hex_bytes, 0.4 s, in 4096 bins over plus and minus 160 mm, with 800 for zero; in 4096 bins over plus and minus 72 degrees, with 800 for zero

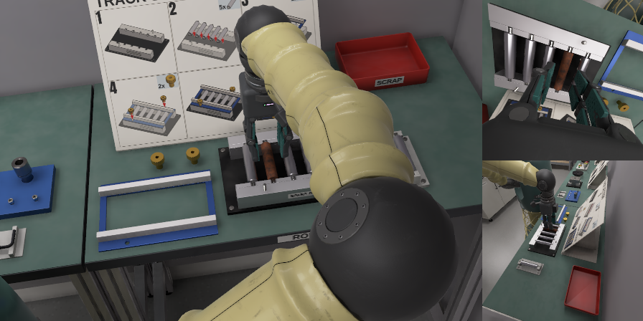R -6 763 721, -1 100 0, -99 -1 -13, 39. Camera 1700, -5 74 67, 100 7 0

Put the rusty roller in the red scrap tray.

7F47F28C0800800800CA2
